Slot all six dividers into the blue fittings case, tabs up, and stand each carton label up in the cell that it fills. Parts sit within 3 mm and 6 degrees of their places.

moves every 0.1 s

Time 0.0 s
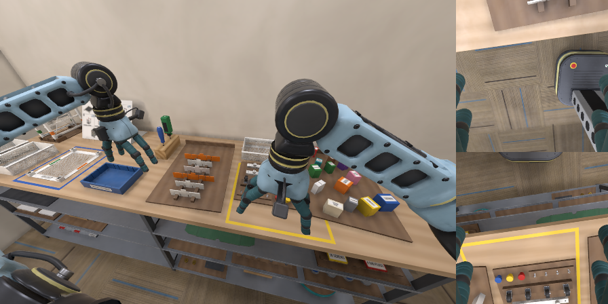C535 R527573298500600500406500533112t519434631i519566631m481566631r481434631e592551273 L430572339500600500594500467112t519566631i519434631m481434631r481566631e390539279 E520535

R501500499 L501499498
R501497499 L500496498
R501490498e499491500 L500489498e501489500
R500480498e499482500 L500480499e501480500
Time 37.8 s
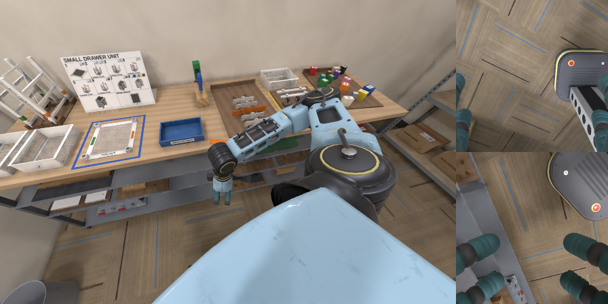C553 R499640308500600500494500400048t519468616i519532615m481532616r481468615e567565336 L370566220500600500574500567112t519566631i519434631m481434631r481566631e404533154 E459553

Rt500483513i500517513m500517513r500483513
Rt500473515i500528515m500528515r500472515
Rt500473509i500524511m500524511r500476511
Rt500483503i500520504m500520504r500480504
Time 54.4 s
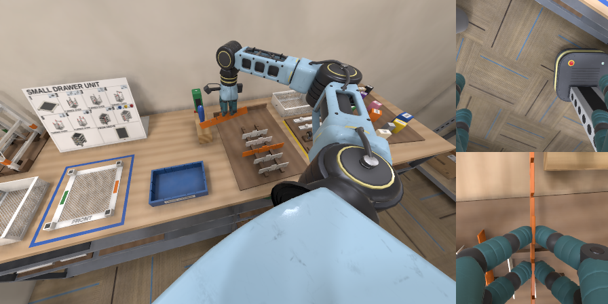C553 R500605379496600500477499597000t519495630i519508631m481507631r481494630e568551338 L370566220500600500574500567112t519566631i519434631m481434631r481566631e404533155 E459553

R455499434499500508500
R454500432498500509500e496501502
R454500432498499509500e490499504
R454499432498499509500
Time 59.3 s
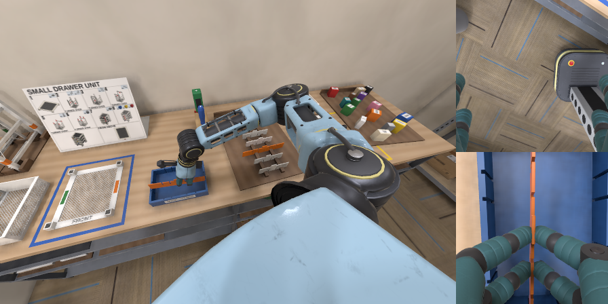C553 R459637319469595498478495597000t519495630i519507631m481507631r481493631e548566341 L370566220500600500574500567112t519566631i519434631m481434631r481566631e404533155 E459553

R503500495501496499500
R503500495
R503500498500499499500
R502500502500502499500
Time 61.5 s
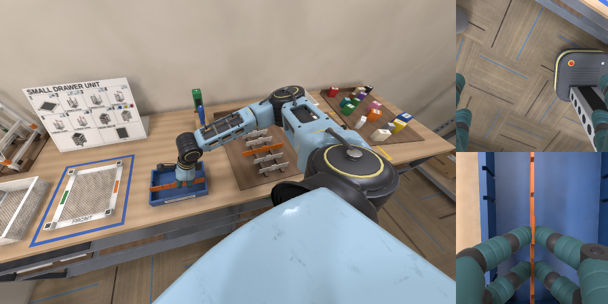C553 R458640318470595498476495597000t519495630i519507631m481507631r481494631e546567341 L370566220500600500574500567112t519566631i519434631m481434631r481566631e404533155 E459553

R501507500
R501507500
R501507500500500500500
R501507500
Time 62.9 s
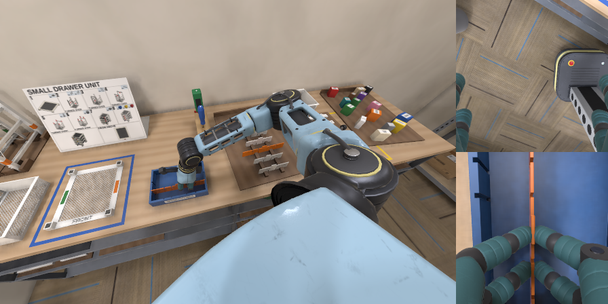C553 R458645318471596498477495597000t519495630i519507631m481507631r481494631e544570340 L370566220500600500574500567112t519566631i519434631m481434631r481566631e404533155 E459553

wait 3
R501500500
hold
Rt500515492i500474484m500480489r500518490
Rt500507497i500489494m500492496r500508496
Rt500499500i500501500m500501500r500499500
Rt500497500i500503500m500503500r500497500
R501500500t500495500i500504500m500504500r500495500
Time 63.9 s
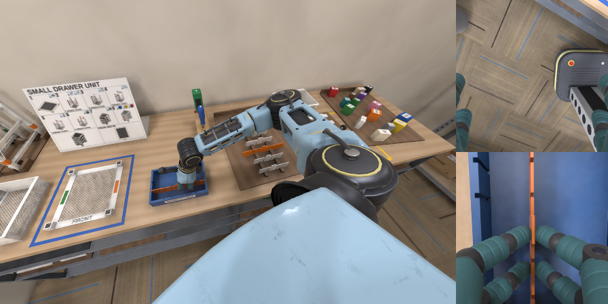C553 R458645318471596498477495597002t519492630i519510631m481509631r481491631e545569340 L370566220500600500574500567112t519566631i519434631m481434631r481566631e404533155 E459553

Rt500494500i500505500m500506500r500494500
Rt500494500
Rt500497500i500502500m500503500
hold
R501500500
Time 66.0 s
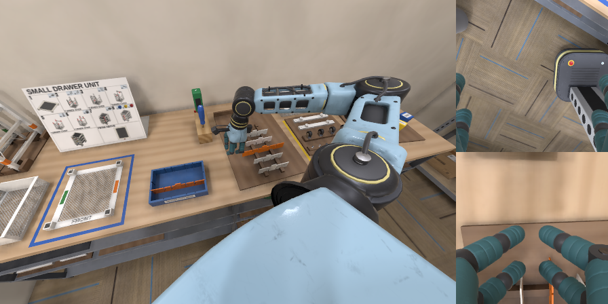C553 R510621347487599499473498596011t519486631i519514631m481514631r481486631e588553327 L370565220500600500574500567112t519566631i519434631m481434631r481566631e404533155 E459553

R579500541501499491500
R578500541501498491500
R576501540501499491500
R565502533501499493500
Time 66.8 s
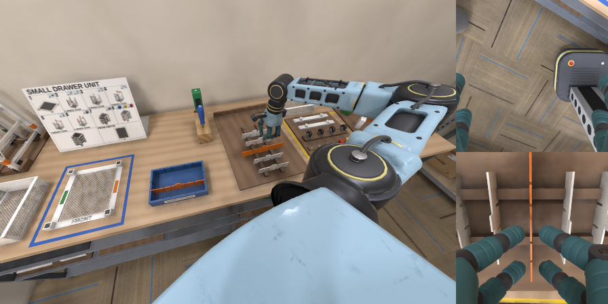C553 R546622366500600500471500596011t519486631i519514631m481514631r481486631e600550314 L370565220500600500574500567112t519566631i519434631m481434631r481566631e404533155 E459553

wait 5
R500500499
hold
hold
R500512499
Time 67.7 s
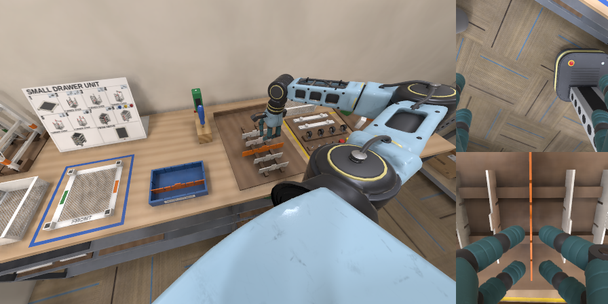C553 R546622366500600500471500596011t519486631i519514631m481514631r481486631e600550314 L370565220500600500574500567112t519566631i519434631m481434631r481566631e404533155 E459553

R501525499
R502540499
R502547499500501500500
R501546498
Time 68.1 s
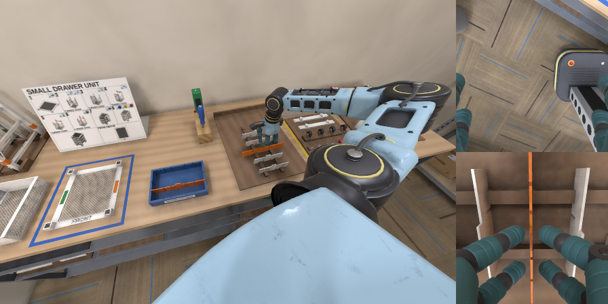C553 R546636366500600500471500596011t519486631i519514631m481514631r481486631e598551317 L370565220500600500574500567112t519566631i519434631m481434631r481566631e404533155 E459553

R501538498
R501523499
R501510499
hold
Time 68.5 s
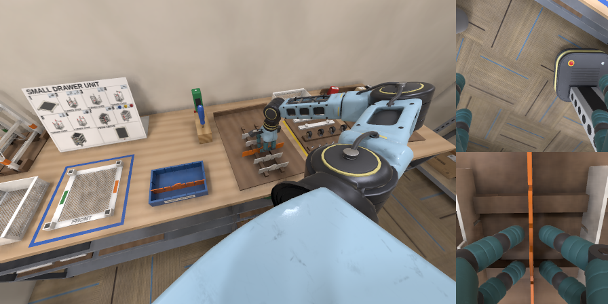C553 R546644366500600500472500596011t519486631i519514631m481514631r481486631e596552319 L370565220500600500574500567112t519566631i519434631m481434631r481566631e404533155 E459553

hold
R500500499
hold
Rt500506500i500495500m500495500r500505500
hold
Rt500506500i500495500m500495500
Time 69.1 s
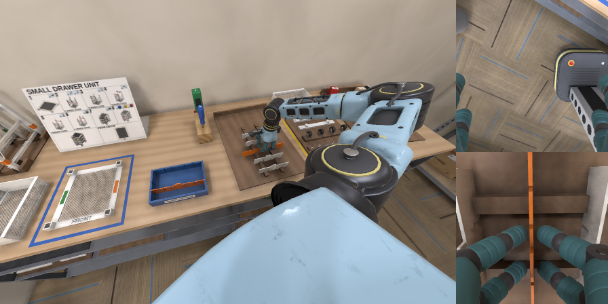C553 R546644366500600500472500596005t519490632i519511631m481511631r481489631e596552320 L370565220500600500574500567112t519566631i519434631m481434631r481566631e404533155 E459553

Rt500506500i500495500m500495500r500505500
Ri500495500m500495500r500505500
Rt500501499i500499500m500497500r500505500
R501493500t500506497i500493497m500493497r500505498
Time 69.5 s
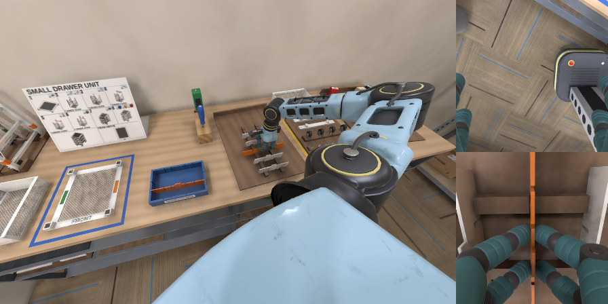C553 R546644366500600500472500596000t519493632i519509632m481509632r481492632e596552320 L370565220500600500574500567112t519566631i519434631m481434631r481566631e404533155 E459553

R500483500t500513493i500483491m500483491r500514492
R491471496t500518490i500474484m500475484r500523485
R475463488t500519489i500473483m500474483r500524484
R455465481t500518490m500475484r500524485
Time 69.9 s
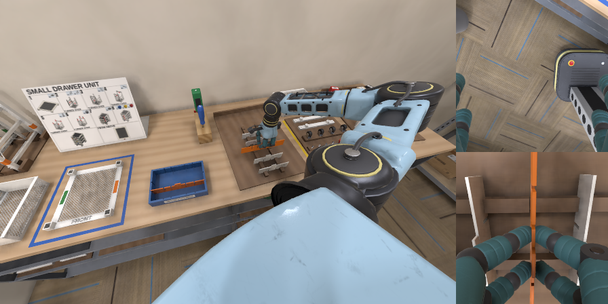C553 R543636364500600500472500596000t519495631i519508631m481507631r481494630e597551318 L370565220500600500574500567112t519566631i519434631m481434631r481566631e403533155 E459553

R440474475500501500500
R431486472i500474484m500475485
R427494471499501501500e464510533
R427498470499501501500e458509534
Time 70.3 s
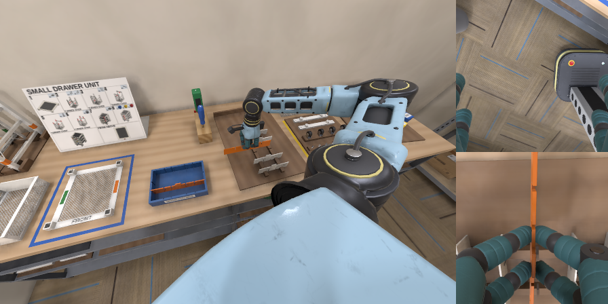C553 R522630356500600500473500596000t519495631i519508631m481507631r481494630e589554326 L370565220500600500574500567112t519566631i519434631m481434631r481566631e404533155 E459553

R427499469e450507534
R427499469500501501500
R427499469500502501500
R427499469
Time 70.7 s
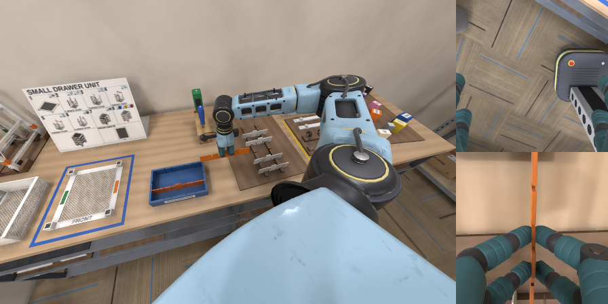C553 R497630346500600500474500597000t519495631i519508631m481507631r481494630e571557337 L370566220500600500574500567112t519566631i519434631m481434631r481566631e404533155 E459553

R427499469
R427500469500501502500e429507512
R426500469
R428502470500501502500
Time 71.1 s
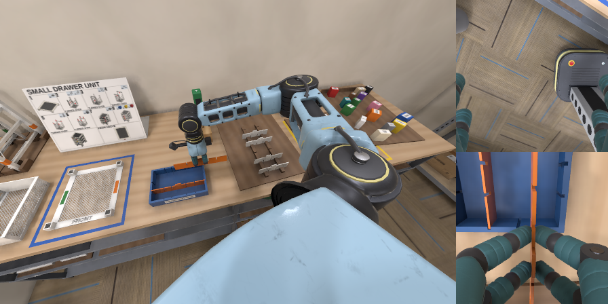C553 R472630335500600500476500597000t519495631i519508631m481507631r481494630e547560342 L370566220500600500574500567112t519566631i519434631m481434631r481566631e404533155 E459553

R430505471
R443511476500501502500
R462517484
R481517491
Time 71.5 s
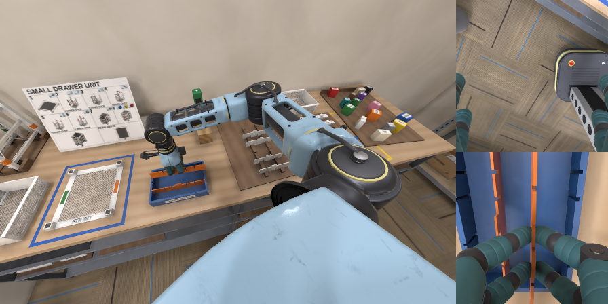C553 R453632327500600499477500597000t519495631i519508631m481507631r481494630e527564339 L370566220500600500574500567112t519566631i519434631m481434631r481566631e404533155 E459553

hold
hold
Rt500517491i500473483
hold
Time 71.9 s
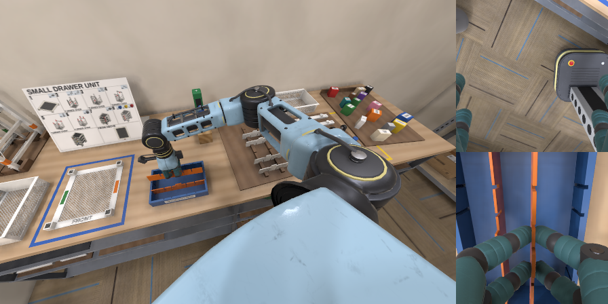C553 R449636326498600500477500597000t519495631i519508631m481507631r481494630e525565338 L370566220500600500574500567112t519566631i519434631m481434631r481566631e404533155 E459553

hold
hold
R502500501
hold
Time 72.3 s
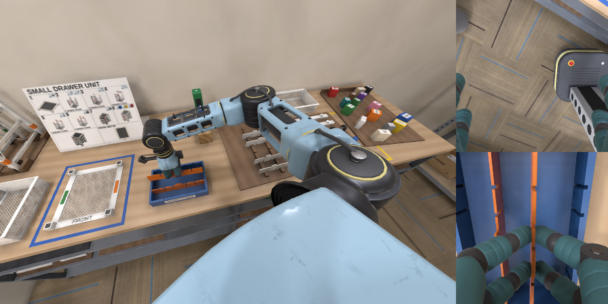C553 R449636326498600500477500597000t519495631i519508631m481507631r481494630e525565338 L370566220500600500574500567112t519566631i519434631m481434631r481566631e404533155 E459553

R502500501
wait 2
R502501500501500501500
R503503500503499502500
R503503499503498503500
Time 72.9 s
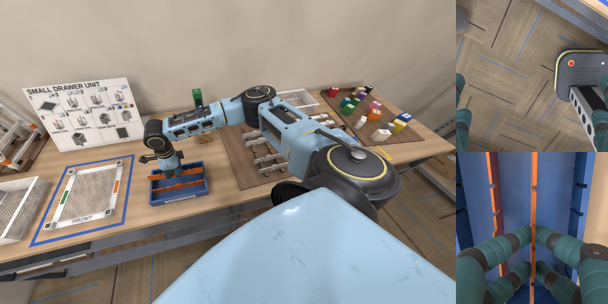C553 R450636326497600501477499597000t519495631i519508631m481507631r481494630e526565338 L370566220500600500574500567112t519566631i519434631m481434631r481566631e404533155 E459553

R503502497502499503500
R503502496
R503502495
R503502496500500499500
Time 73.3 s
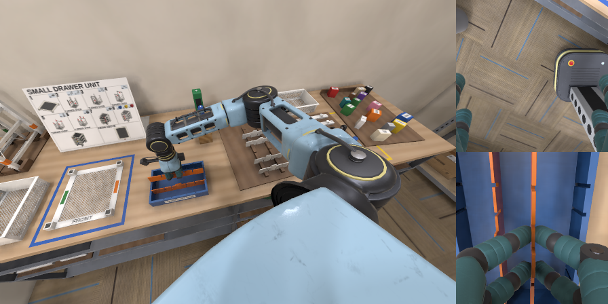C553 R450637325495600503476496597000t519495631i519507631m481507631r481494630e527566338 L370566220500600500574500567112t519566631i519434631m481434631r481566631e404533155 E459553

R504502499500499499500
R504502501500499498500
R504502501500499498500
R502502502501500498500
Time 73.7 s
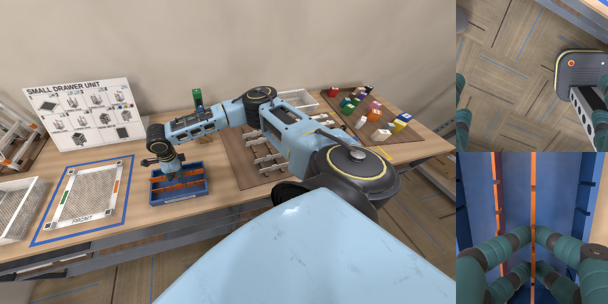C553 R451638325497600503474497597000t519495631i519507631m481507631r481494630e526566338 L370566220500600500574500567112t519566631i519434631m481434631r481566631e404533155 E459553

R502501504501501498500
R501501505500502499500
R501501505500503499500
hold
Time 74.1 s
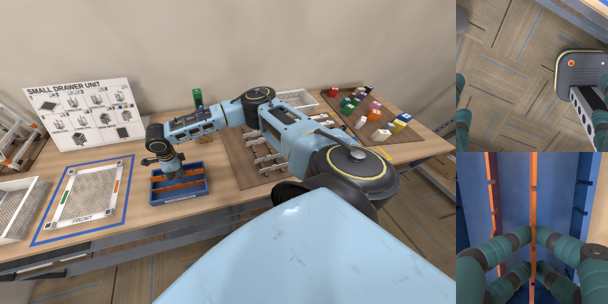C553 R451638326498600503476497597000t519495631i519507631m481507631r481494630e526566338 L371566220500600500574500567112t519566631i519434631m481434631r481566631e404533155 E459553

R502501500501500499500
R502502498501498500500
R502503497
R502503498500498500500
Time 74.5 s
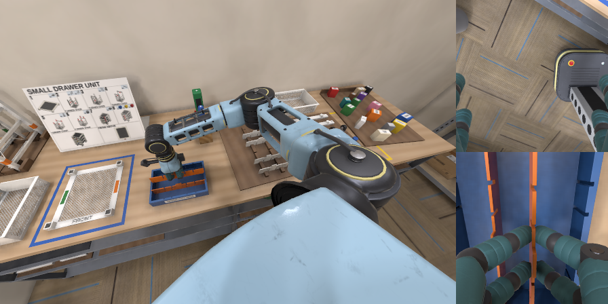C553 R451639326499600504475496597000t519495631i519508631m481507631r481494630e525567338 L371566220500600500574500567112t519566631i519434631m481434631r481566631e404533155 E459553

R501502499500500500500e496499499
R500501500e495497499
hold
hold
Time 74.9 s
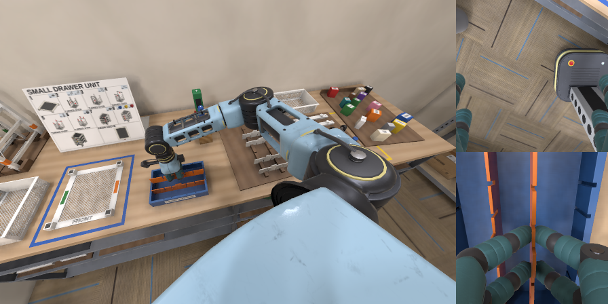C553 R450640326499600504475496597000t519495631i519508631m481507631r481494630e524566337 L370566220500600500574500567112t519566631i519434631m481434631r481566631e404533155 E459553

hold
R501500500t500516492m500474484
R501502500
R501504500
R501506500
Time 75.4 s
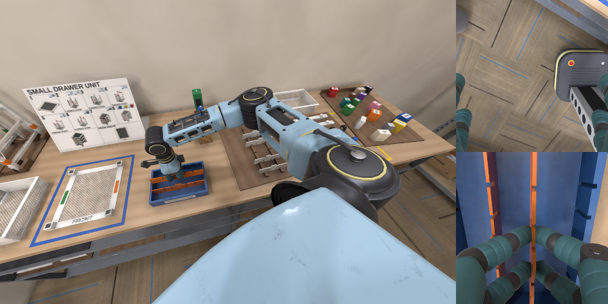C553 R450641326499600504475496597000t519495631i519507631m481507631r481494630e524566337 L370566220500600500574500567112t519566631i519434631m481434631r481566631e404533155 E459553

R501507500
R501507500500500500500
R502507500
R502507500
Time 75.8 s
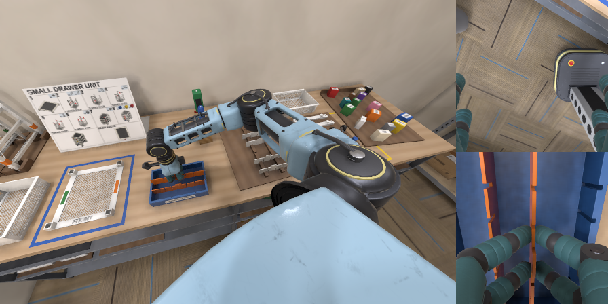C553 R450643326499600504475496597000t519495631i519507631m481507631r481494630e523568337 L370566220500600500574500567112t519566631i519434631m481434631r481566631e404533155 E459553

R501507500
R501507500
R501506500
R502506500
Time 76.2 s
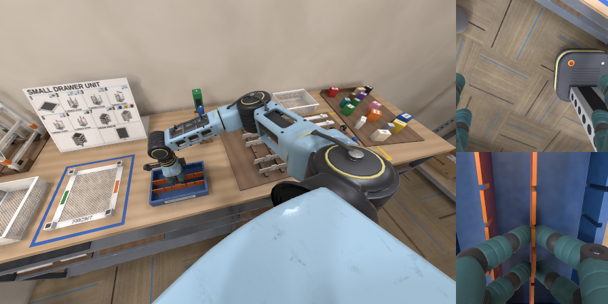C553 R450645326499600504475496597000t519495631i519507631m481507631r481494630e523569336 L370566220500600500574500567112t519566631i519434631m481434631r481566631e404533155 E459553

hold
R501502500
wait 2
Rt500512494i500479488m500480489r500518490
Rt500504498i500492497m500493497r500506497
Rt500499500i500501500m500501500r500499500
Rt500497500i500503500m500503500r500497500
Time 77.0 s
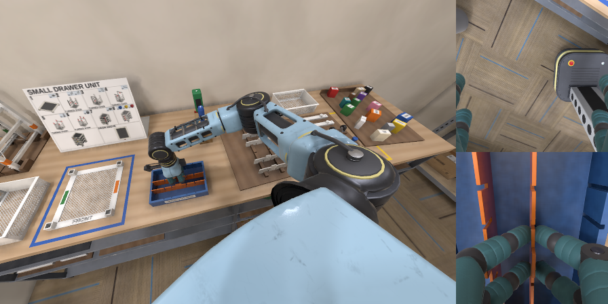C553 R450647326499600504475496597000t519493631i519509631m481508631r481492631e523569336 L370566220500600500574500567112t519566631i519434631m481434631r481566631e404533155 E459553

Rt500495500i500505500m500505500r500495500
Rt500492500i500507500m500507500r500493500
Rt500494500i500504500m500505500
Rt500497500m500502500r500497501
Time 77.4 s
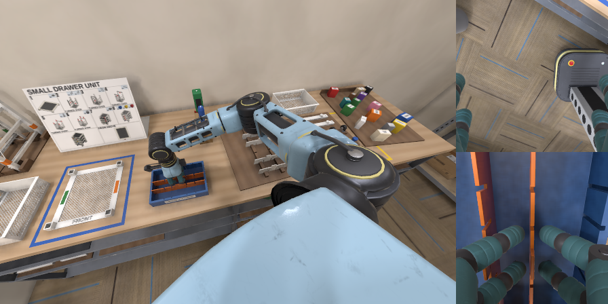C553 R450647326499600504475496597013t519486631i519514631m481514631r481486631e523569336 L370566220500600500574500567112t519566631i519434631m481434631r481566631e404533155 E459553

hold
hold
R501499500
R501498500
R501496500
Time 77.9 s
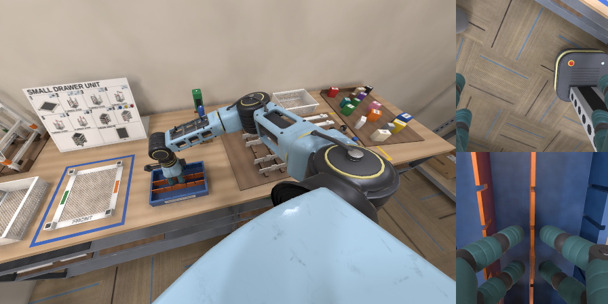C553 R450647326499600504475496597013t519486631i519514631m481514631r481485631e523569336 L370566220500600500574500567112t519566631i519434631m481434631r481566631e404533155 E459553

R502487500
R505477501
R518465505500500501500
R535459509499500502500
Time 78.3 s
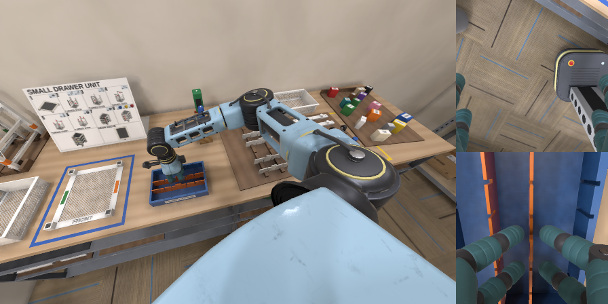C553 R452640326499600504475496597013t519486631i519514631m481514631r481486631e526567338 L370566220500600500574500567112t519566631i519434631m481434631r481566631e404533155 E459553

R555465514498499504500e561481514
R569477517497499505500e578483509
R577489519497499505500
R580496520497499505500
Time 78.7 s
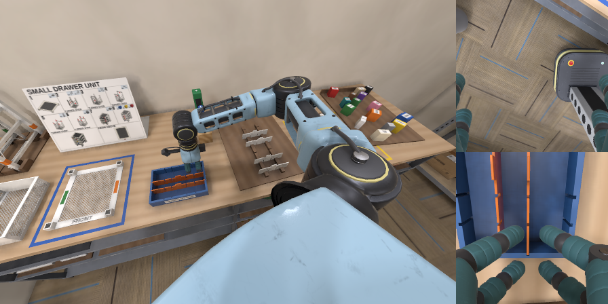C553 R472631332492600502474496597013t519486631i519514631m481514631r481486631e550560341 L370566220501600500574499567112t519566631i519434631m481434631r481566631e404533155 E459553

R581499520497499505500
R581500520497499505500
R581501520497499504500
R581501520497499504500
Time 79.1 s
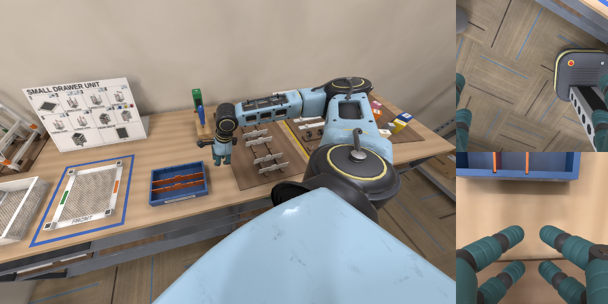C553 R498630339486599498473498596013t519486631i519514631m481514631r481486631e580557332 L370566220501600500574499567112t519566631i519434631m481434631r481566631e404533155 E459553

R581501520497499505500
R581500520498500505500
R580500520498500505500e546485447
R580500520498499505500
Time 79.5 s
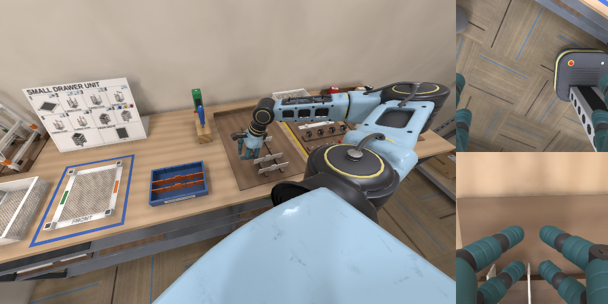C553 R525630346480598495473499596013t519486631i519514631m481514631r481486631e599550315 L370566220500600500574500567112t519566631i519434631m481434631r481566631e404533155 E459553

R577501519497499505500
R573501518498499505500
R559502515498499504500
R543503511
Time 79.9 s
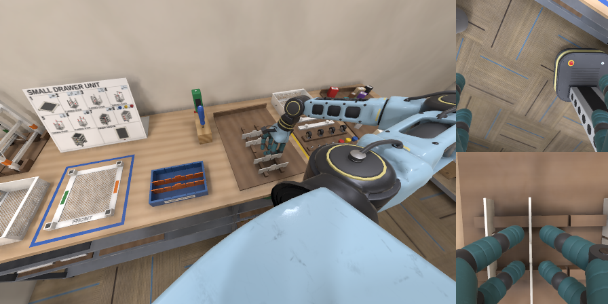C553 R549631353473596492472500596013t519486631i519514631m481514631r481486631e607548302 L370566220500600500574500567112t519566631i519434631m481434631r481566631e403533155 E459553

R525502505499500501500
hold
R504500500
hold
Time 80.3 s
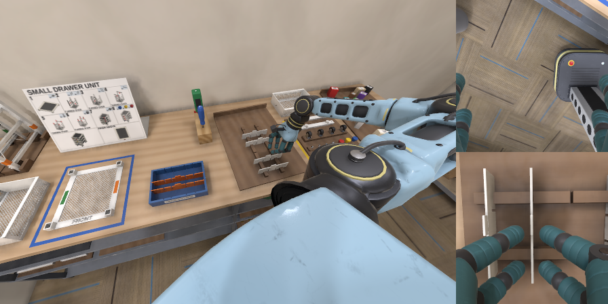C553 R555632354472596491472500596013t519486631i519514631m481514631r481486631e608547300 L370566220500600500574500567112t519566631i519434631m481434631r481566631e403533155 E459553

hold
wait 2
R499499499
R498499498
hold
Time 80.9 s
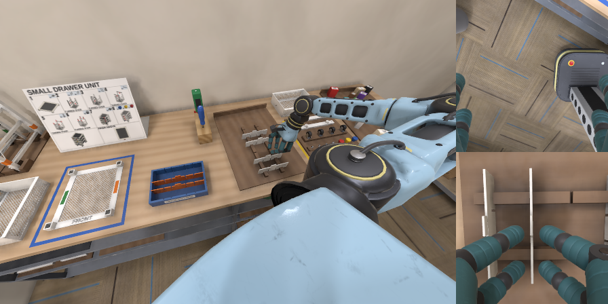C553 R555632354472596491472500596013t519486631i519514631m481514631r481486631e608547300 L370566220500600500574500567112t519566631i519434631m481434631r481566631e403533155 E459553

hold
R501500499
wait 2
R501511499
R501523499e497506508
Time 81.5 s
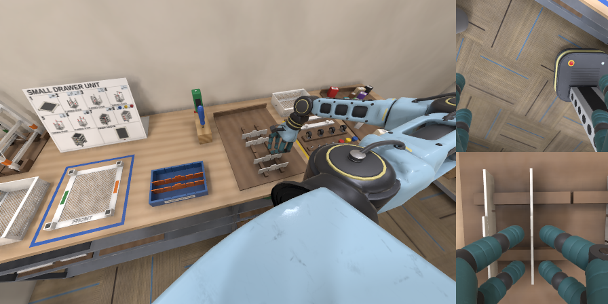C553 R555632354472596492472500596013t519486631i519514631m481514631r481486631e608547300 L370566220500600500574500567112t519566631i519434631m481434631r481566631e403533155 E459553

R501531499e495507512
R501530500e495508512
R501520500e497504507
Re498502504
